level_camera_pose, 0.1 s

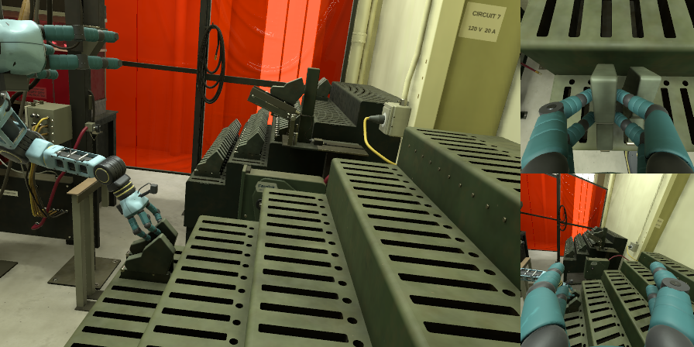R -270 46 618, 42 7 90, 89 -24 -40, 112, tips 19 -66 131, 19 66 131, -19 66 131, -19 -66 131. L -259 562 1069, 59 81 -2, -4 1 -100, 21, tips 19 15 130, 19 -22 131, -19 -22 131, -19 15 131. Base. Camera 742, 3 31 95, 99 -11 0
R433512404542507590589476460112t500500500i500500500m500500500r500500500 L435640517559581498496501400021t500500500i500500500m500500500r500500500 B500500500

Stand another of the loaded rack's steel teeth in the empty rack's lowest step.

R432511404542507590589476460112 L435640517559581498496500400006t500471484i500543473m500543473r500459470
